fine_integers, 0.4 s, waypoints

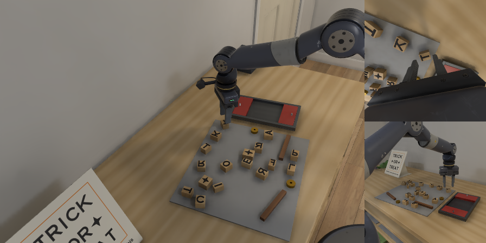R 682 160 855, 0 0 -100, 85 -53 0, 40. Camera 138 851 1553, 58 -52 -63, -71 -70 -7
68153,15971,85541,27445,15248,38,4042

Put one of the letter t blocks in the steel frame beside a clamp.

68181,15949,83059,27398,15331,-16,4042
